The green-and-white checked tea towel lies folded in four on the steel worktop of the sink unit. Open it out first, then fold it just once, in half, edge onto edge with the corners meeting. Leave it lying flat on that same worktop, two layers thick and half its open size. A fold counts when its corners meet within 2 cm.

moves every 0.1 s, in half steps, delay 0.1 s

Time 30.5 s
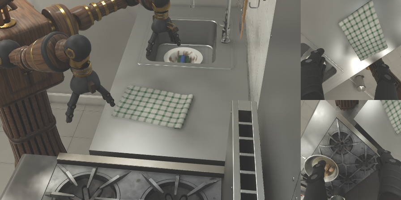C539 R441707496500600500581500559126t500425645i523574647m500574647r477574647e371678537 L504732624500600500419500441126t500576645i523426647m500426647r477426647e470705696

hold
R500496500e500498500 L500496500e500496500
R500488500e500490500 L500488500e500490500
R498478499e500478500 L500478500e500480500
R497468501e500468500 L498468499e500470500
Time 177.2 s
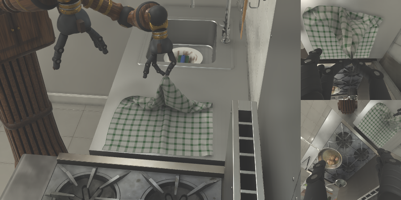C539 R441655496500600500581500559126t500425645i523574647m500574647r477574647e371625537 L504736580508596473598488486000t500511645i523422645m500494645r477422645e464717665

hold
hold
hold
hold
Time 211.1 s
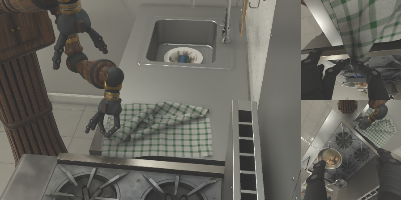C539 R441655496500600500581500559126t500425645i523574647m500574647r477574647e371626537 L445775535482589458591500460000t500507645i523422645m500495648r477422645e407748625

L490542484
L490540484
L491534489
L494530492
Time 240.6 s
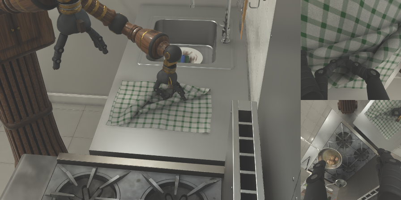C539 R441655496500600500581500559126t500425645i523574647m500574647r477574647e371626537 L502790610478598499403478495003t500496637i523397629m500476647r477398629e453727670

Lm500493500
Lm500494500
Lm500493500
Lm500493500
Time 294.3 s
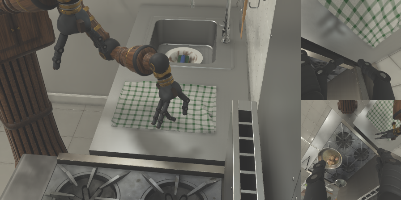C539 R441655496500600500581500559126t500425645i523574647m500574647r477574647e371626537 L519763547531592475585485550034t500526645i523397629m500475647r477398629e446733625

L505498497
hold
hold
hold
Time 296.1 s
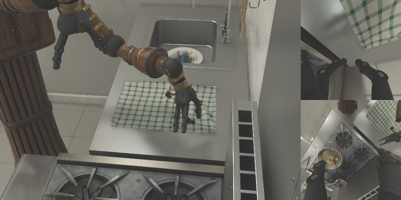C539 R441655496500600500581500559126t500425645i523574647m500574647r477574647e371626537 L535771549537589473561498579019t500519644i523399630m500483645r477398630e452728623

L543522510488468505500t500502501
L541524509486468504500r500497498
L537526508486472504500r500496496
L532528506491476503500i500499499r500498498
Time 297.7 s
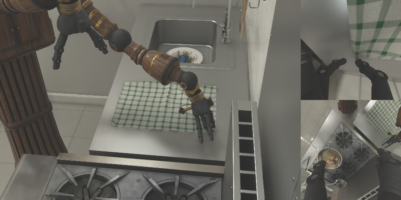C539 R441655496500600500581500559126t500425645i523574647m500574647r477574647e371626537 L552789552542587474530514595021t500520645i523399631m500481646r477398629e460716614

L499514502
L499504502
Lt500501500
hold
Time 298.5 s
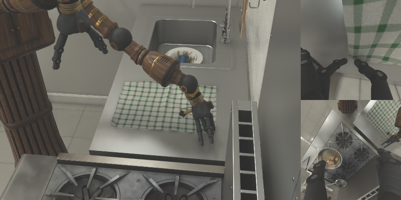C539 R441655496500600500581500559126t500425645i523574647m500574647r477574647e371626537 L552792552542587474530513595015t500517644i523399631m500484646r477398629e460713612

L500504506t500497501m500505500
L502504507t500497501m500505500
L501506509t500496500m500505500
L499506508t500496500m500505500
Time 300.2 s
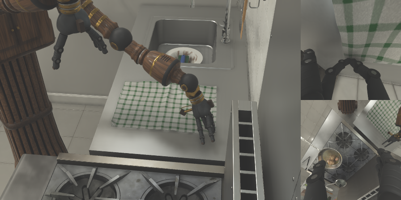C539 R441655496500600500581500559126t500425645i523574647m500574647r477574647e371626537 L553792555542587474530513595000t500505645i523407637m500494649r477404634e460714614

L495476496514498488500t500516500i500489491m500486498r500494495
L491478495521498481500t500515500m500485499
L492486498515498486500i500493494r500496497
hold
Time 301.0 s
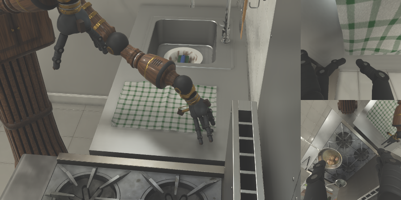C539 R441655496500600500581500559126t500425645i523574647m500574647r477574647e371626537 L552788554551585485529499596025t500522645i523398629m500479647r477397629e456720614

hold
hold
hold
L502514507
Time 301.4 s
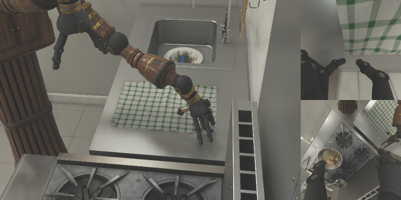C539 R441655496500600500581500559126t500425645i523574647m500574647r477574647e371626537 L552787554551585485529499596025t500522645i523398629m500479647r477397629e456719614

L503526511
L501526509
L499520504
L497512501
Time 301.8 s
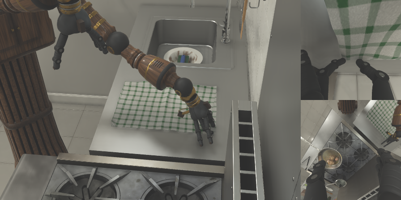C539 R441655496500600500581500559126t500425645i523574647m500574647r477574647e371626537 L552792556551585485529500596025t500522645i523398629m500479647r477397629e456719613

hold
hold
Lt500501501
Lt500497501m500504500
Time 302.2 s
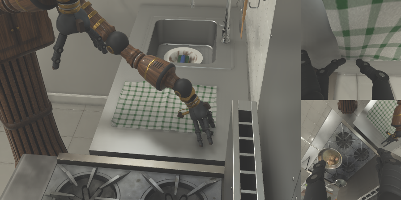C539 R441655496500600500581500559126t500425645i523574647m500574647r477574647e371626537 L552793556551585485529499596025t500522644i523398629m500479647r477397629e457718613

L499506504t500496501m500505500
L500506506t500496500m500505500
L500506506t500495500m500505500
L500506506t500495500m500505500
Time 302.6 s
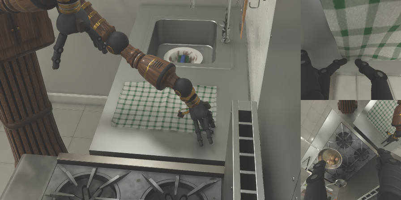C539 R441655496500600500581500559126t500425645i523574647m500574647r477574647e371626537 L552793556551585485529499596017t500519645i523398629m500484647r477397629e457718613

L500506506t500495500m500505500
L500506506t500495500m500505500
L500506506t500495500m500506500
Lt500495500m500507499
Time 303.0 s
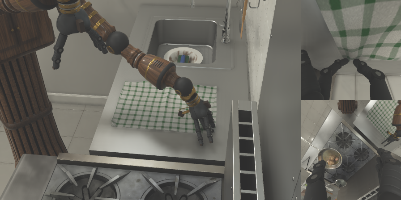C539 R441655496500600500581500559126t500425645i523574647m500574647r477574647e371626537 L553793557551585485529499596010t500514645i523398629m500487647r477397629e457719614

L499506504t500495500m500507499
L499506504t500495500m500507499
L499506504t500495500m500506500
Lt500495500m500506500
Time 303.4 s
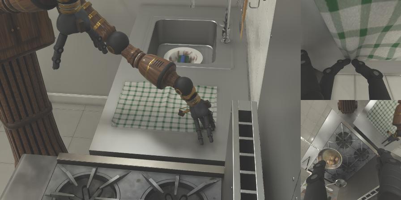C539 R441655496500600500581500559126t500425645i523574647m500574647r477574647e371626537 L553792558551585485529499596001t500510645i523398629m500492647r477397629e457720615

Lt500497499m500505498
Lt500492496i500501501m500513494r500503502
Lt500487494i500505504m500519490r500506505
Lt500486494i500508507m500521490r500506505
Lr500506505
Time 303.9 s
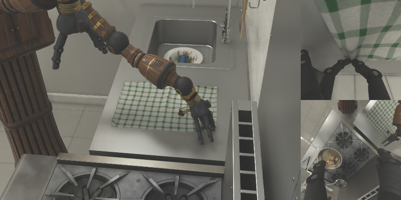C539 R441655496500600500581500559126t500425645i523574647m500574647r477574647e371626537 L553792558551585485529499596000t500510646i523400632m500493648r477401632e457720615

Li500506505r500506505
Li500507505r500507505
Lr500507504
Lr500507504
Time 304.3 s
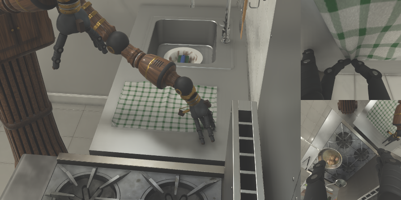C539 R441655496500600500581500559126t500425645i523574647m500574647r477574647e371626537 L553792558551585485529500596000t500509646i523408638m500493648r477410639e457720615

L499500502i500504503r500507504
L499490504i500505503r500507504
L502482507i500504502r500507504
L504478506t500490496i500501501m500516492r500506503
L506476508i500503502r500505502
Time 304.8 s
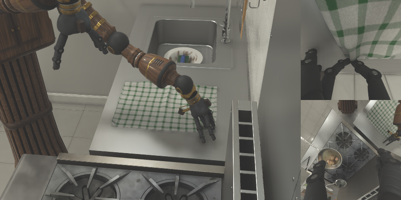C539 R441655496500600500581500559126t500425645i523574647m500574647r477574647e371626537 L553791559551585485529499596000t500509646i523413641m500493648r477417643e456721617

L506478508i500504502
L504486506i500501501m500516492
Li500501500m500517492
Li500501500
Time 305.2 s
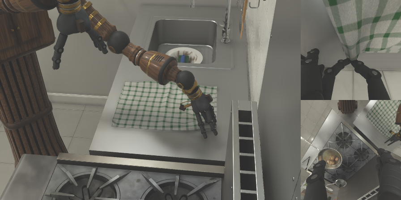C539 R441655496500600500581500559126t500425645i523574647m500574647r477574647e371626537 L555786560551585485529500596000t500508645i523416643m500493648r477422645e457721619

Lt500490495i500498498
Lm500517491
Lm500518491
Lt500489495
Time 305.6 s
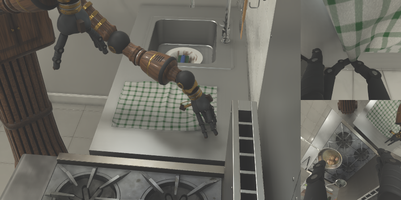C539 R441655496500600500581500559126t500425645i523574647m500574647r477574647e371626537 L555786560551585485529499596000t500508645i523418644m500493648r477423645e457721619

hold
Lm500518491
hold
Lm500519491
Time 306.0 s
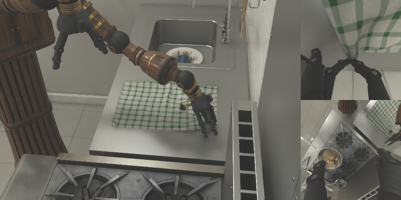C539 R441655496500600500581500559126t500425645i523574647m500574647r477574647e371626537 L555786560551585485529499596000t500508645i523417644m500494648r477423645e457721619

Lm500519490
Lt500488495
hold
Lt500489495m500517491
L501502503497502501500
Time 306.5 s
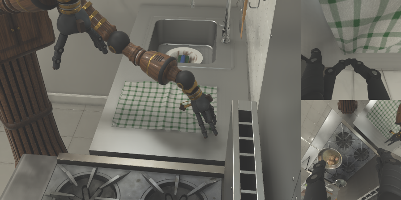C539 R441655496500600500581500559126t500425645i523574647m500574647r477574647e371626537 L555786560551585485529499596000t500507645i523417644m500496647r477423645e457721619

L503508505494506504500
L504514506491506508500t500492497m500512494r500499500
L507516504491506508500i500493495r500497499
L505516504492506506500i500492495r500495498
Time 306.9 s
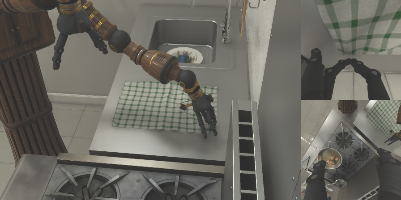C539 R441655496500600500581500559126t500425645i523574647m500574647r477574647e371626537 L555788561548586480532504595000t500507645i523417644m500495647r477422645e458720620

L503512499t500493497m500512494r500497498
L499510497t500498499m500504498r500498499
Lt500497498i500493495m500507497r500493496
L498500499t500493496m500514493
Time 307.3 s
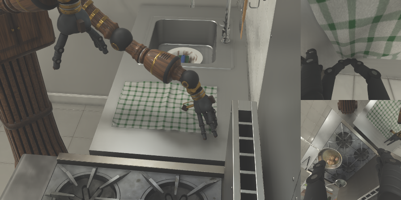C539 R441655496500600500581500559126t500425645i523574647m500574647r477574647e371626537 L556792561545586476534508594000t500507645i523410639m500494647r477419643e460718619

Lt500489494i500498499m500520490r500498499
L500500500t500489495i500502501r500504502
Li500503502r500506503
Li500504502r500506503
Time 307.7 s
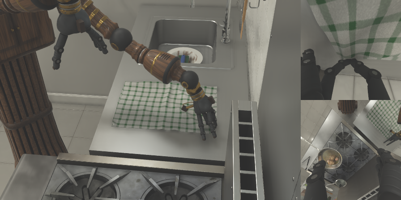C539 R441655496500600500581500559126t500425645i523574647m500574647r477574647e371626537 L556792561545586476534508594000t500507645i523408638m500495647r477414641e460718619

Li500505503m500518491r500505502
Li500506503
L500496500i500506504r500502501
Li500506503r500501501
Li500505502
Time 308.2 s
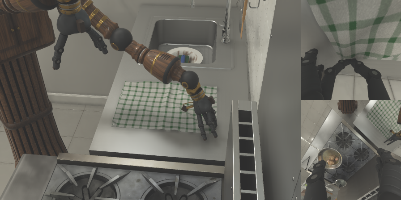C539 R441655496500600500581500559126t500425645i523574647m500574647r477574647e371626537 L556792560545586476534508594000t500507645i523415642m500495647r477422644e460718619

Li500502501
Li500503501
Li500503501
Lt500495497i500506502m500510495r500505502
Lt500498499i500499500m500505498r500499499
Li500493497r500493496
Li500490495m500505497r500489494
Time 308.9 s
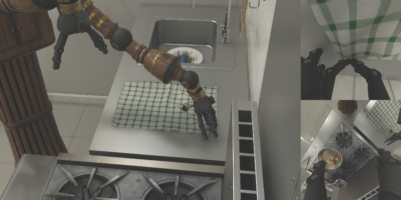C539 R441655496500600500581500559126t500425645i523574647m500574647r477574647e371626537 L556792560545586476534508594000t500508645i523423645m500495647r477424646e460717619

L500492500t500500499i500491495m500502498r500490495
L500482500t500507500i500488492m500494499r500487492
L495476496503498499500t500514500i500487491m500485500r500487492
L489478488506496496500t500515500i500487491m500484500r500488492
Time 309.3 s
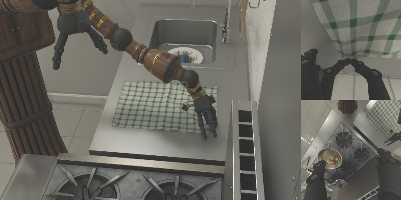C539 R441655496500600500581500559126t500425645i523574647m500574647r477574647e371626537 L556790560545586476534508594000t500509645i523412640m500493647r477412640e460718620

L486482479509494492500r500491493
L485484476511492493500t500506500i500494495m500494500r500495495
L489488482508494494500i500498498m500498500r500497497
hold
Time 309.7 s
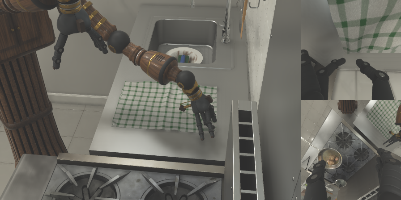C539 R441655496500600500581500559126t500425645i523574647m500574647r477574647e371626537 L553786557549585483530501595027t500523645i523398630m500478647r477400631e457720617

L500498500i500498498
Lt500499500m500501500
L499498502
hold
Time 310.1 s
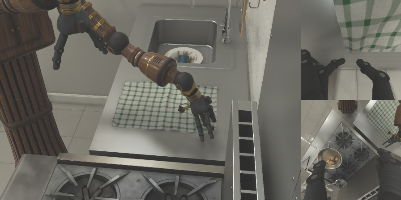C539 R441655496500600500581500559126t500425645i523574647m500574647r477574647e371626537 L553785556551585485529499596028t500524645i523400631m500478647r477398629e456720616

Li500497497
hold
L492494499
L461478496504502508500
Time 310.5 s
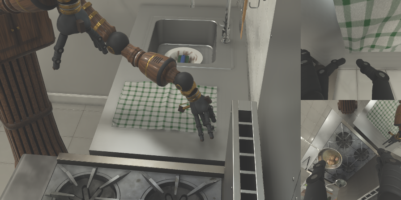C539 R441655496500600500581500559126t500425645i523574647m500574647r477574647e371626537 L553785556551585485529499596026t500523645i523399631m500479647r477397629e456720616

L428464494508502513500
L408466498508504515500
L400476504508504515500
L398488509508506515500
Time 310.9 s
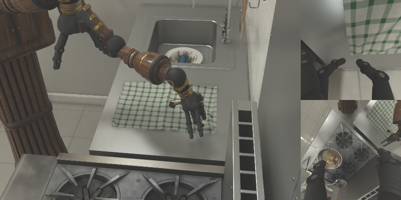C539 R441655496500600500581500559126t500425645i523574647m500574647r477574647e371626537 L539779555544589488531498595026t500523645i523400631m500479647r477398629e451728621

L400498512508506515500
L401502514506506513500
L400502516505506512500
L398502516504508514500
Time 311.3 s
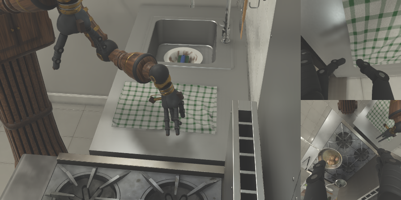C539 R441655496500600500581500559126t500425645i523574647m500574647r477574647e371626537 L517778557535593491536496593026t500523645i523400631m500479647r477398629e442737627

L399500514504508514500
L399500514502508513500
L399502514501508515500
L398502516501508515500
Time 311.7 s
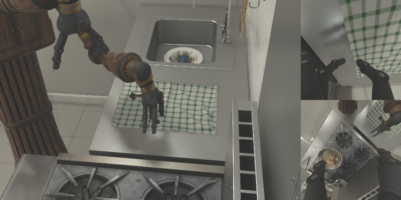C539 R441655496500600500581500559126t500425645i523574647m500574647r477574647e371626537 L495778561526596490541498591026t500523645i523400631m500479647r477398629e431744633

L398502516500508515500
L398502516500506515500
L402504517500506515500
L411510516500506515500
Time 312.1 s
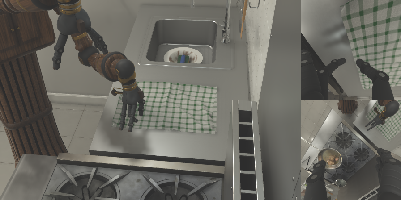C539 R441655496500600500581500559126t500425645i523574647m500574647r477574647e371626537 L473778564515598489546503589026t500523645i523400631m500479647r477398629e418749637

L422516515500504513500
L431520513500502513500
L437520513501500511500
L460514508500500506500
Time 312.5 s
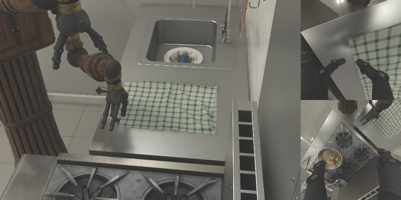C539 R441655496500600500581500559126t500425645i523574647m500574647r477574647e371626537 L454782567505599488549508587026t500523645i523400631m500479647r477398629e404751640

hold
hold
hold
hold
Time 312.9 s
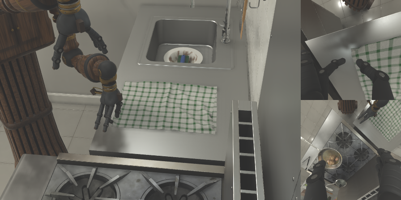C539 R441655496500600500581500559126t500425645i523574647m500574647r477574647e371626537 L449783568502599488549509587026t500523645i523400631m500479647r477398629e400752641

hold
L504466495491500495500t500509500m500492500
L507432490483500488500t500517500m500483500
L510420489481500486500t500521500m500479500
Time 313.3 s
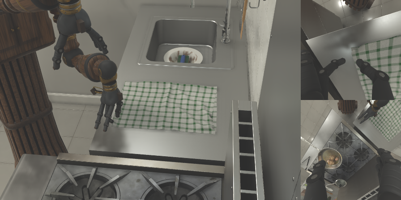C539 R441655496500600500581500559126t500425645i523574647m500574647r477574647e371626537 L450781567504599486549511587028t500524645i523400631m500478647r477398629e400752641

L510422489481500486500
L511424487481498488500
L511424487481498488500
L511424487481500486500
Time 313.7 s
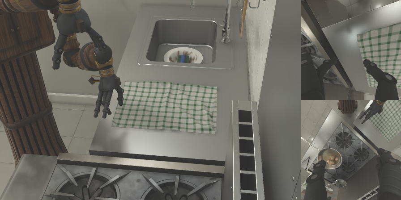C539 R441655496500600500581500559126t500425645i523574647m500574647r477574647e371626537 L452763564514595471550518585066t500542645i523400631m500458647r477398629e401752641

L508428488483500488500
L504456493488500492500
L501486498
hold
